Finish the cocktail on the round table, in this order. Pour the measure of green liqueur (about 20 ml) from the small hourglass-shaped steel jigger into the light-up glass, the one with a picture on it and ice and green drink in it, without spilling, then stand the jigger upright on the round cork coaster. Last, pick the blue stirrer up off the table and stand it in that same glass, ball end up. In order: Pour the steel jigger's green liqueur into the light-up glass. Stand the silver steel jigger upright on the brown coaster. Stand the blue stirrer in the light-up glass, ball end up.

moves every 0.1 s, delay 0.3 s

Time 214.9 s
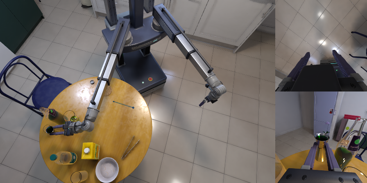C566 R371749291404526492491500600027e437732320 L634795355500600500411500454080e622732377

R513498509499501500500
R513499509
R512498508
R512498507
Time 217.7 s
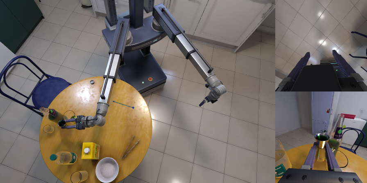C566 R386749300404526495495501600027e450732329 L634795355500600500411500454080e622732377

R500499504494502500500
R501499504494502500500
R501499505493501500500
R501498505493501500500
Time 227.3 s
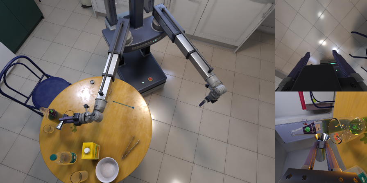C566 R382750306404528495529593477027e447732334 L634795355500600500411500454080e622732377

R502496501510497502500
R503497502510497501500
R505497503511497501500
R507497504512497501500
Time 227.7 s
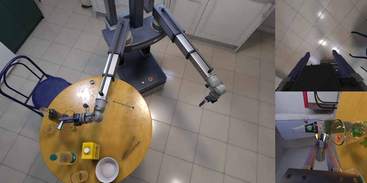C566 R383750306404527495527595488027e447732334 L634795355500600500411500454080e622732377

R510497505513497501500
R512498506514497501500
R513498506515497501500
R514498507516497501500
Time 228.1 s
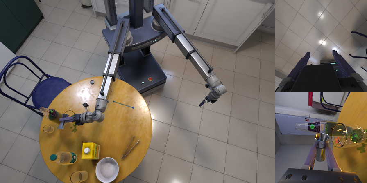C566 R384749307404526495526597504027e449732335 L634795355500600500411500454080e622732377

R515498509516497501500
R516499510516497500500
R517499511516497500500
R518498512516497500500
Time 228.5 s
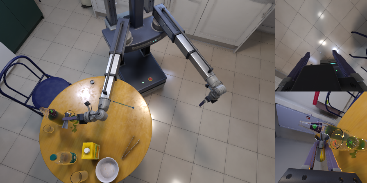C566 R389749309403526496524594525027e453732337 L634795355500600500411500454080e622732377

R518498514517497501500
R518498515517497500500
R519499516517497500500
R519499517517497500500
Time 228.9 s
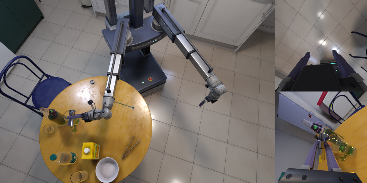C566 R396749313403526498522586546027e459732340 L634795355500600500411500454080e622732377

R519498518517497500500
R519498520517497500500
R519499522517497500500
R519499523516497500500
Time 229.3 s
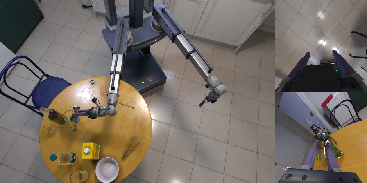C566 R403749319403526500519573566027e465732345 L634795355500600500411500454080e622732377

R519499523516498499500
R518499524516498499500
R517499525515498499500
R517498527514498499500
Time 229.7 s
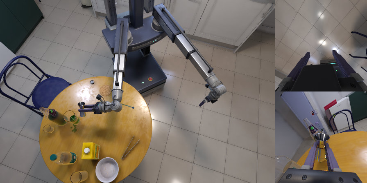C566 R411749327403526501516555582027e472732352 L634795355500600500411500454080e622732377

R516498528514498499500
R516499528513498499500
R515499529512499499500
R514499528511499499500
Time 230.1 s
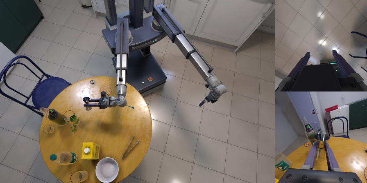C566 R418749337403526504513536592026e477732360 L634795355500600500411500454080e622732377

R513499528511499499500
R513499529510499499500
R512499529508499499500
R511499529507500499500
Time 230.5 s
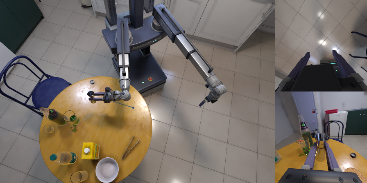C566 R424749349404526506511520597026e482732370 L634795355500600500411500454080e622732377

R509499528506500500500
R509499526505500500500 L500499500
R508499525504500500500
R507499524
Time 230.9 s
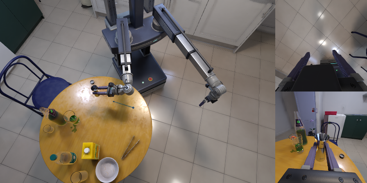C566 R428749360404526508510508599026e485732380 L634795355500600500411500454080e622732377

R507499523501501500500
R506499521
R505499519500502500500
R503499517
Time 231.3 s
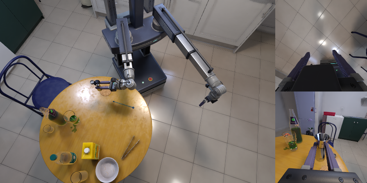C566 R432749370404526509510502600026e488732389 L634795355500600500411500454080e622732377

R503499514
R503499511
R502499508
R501499505
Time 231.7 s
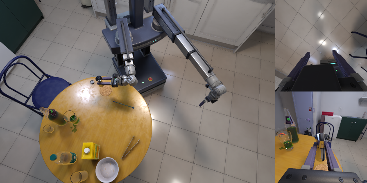C566 R434749378404526511512502599026e489732395 L634795355500600500411500454080e622732377

R500499503
hold
hold
hold
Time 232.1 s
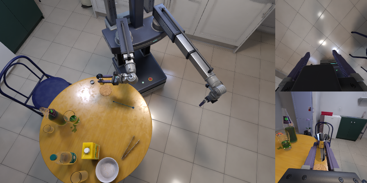C566 R434749381404526511512502599026e489732399 L634795355500600500411500454080e622732377

hold
hold
R500503501e500504500 L500503501e500504500
R500510501e500510500 L500509501e500510500
